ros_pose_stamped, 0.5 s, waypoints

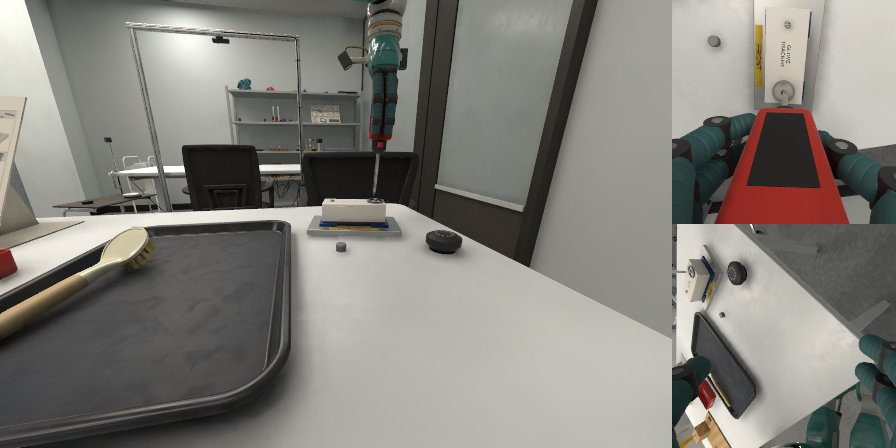R 437 -259 962, 23 60 -77, -27 -72 -64, 109, tips 0 -64 145, 12 63 146, -12 62 147. L 687 149 957, -2 -1 -100, 95 32 -2, 35, tips 0 27 144, 12 -26 146, -12 -26 147. Base. Head 22 17. Camera 178 35 920, 88 36 -30, 38 -93 0
right_pose: {position: {x: 0.4370, y: -0.2589, z: 0.9621}, orientation: {x: -0.925, y: 0.169, z: -0.061, w: 0.335}}
right_gripper: {position: 0.1095}
right_thumb: {thumb_x: 0.0000, thumb_y: -0.0641, thumb_z: 0.1455}
right_index: {index_x: 0.0115, index_y: 0.0627, index_z: 0.1464}
right_middle: {middle_x: -0.0115, middle_y: 0.0623, middle_z: 0.1469}
left_pose: {position: {x: 0.6875, y: 0.1488, z: 0.9572}, orientation: {x: -0.583, y: -0.813, z: 0.008, w: 0.005}}
left_gripper: {position: 0.0355}
left_thumb: {thumb_x: 0.0000, thumb_y: 0.0266, thumb_z: 0.1441}
left_index: {index_x: 0.0115, index_y: -0.0262, index_z: 0.1459}
left_middle: {middle_x: -0.0115, middle_y: -0.0258, middle_z: 0.1465}
base: {forward: 0.0000, left: 0.0000, turn_left: 0.000}
head: {pan: 0.388, tilt: 0.300}

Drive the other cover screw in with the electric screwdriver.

right_pose: {position: {x: 0.4366, y: -0.2578, z: 0.9625}, orientation: {x: -0.925, y: 0.169, z: -0.061, w: 0.335}}
right_gripper: {position: 0.1094}
right_thumb: {thumb_x: 0.0000, thumb_y: -0.0638, thumb_z: 0.1455}
right_index: {index_x: 0.0115, index_y: 0.0626, index_z: 0.1468}
right_middle: {middle_x: -0.0115, middle_y: 0.0617, middle_z: 0.1468}
left_pose: {position: {x: 0.6835, y: 0.1492, z: 0.9567}, orientation: {x: -0.580, y: -0.814, z: 0.019, w: -0.017}}
left_gripper: {position: 0.0206}
left_thumb: {thumb_x: 0.0000, thumb_y: -0.0023, thumb_z: 0.1319}
left_index: {index_x: 0.0115, index_y: -0.0026, index_z: 0.1382}
left_middle: {middle_x: -0.0115, middle_y: -0.0027, middle_z: 0.1382}
base: {forward: 0.0000, left: 0.0002, turn_left: 0.000}
head: {pan: 0.390, tilt: 0.299}
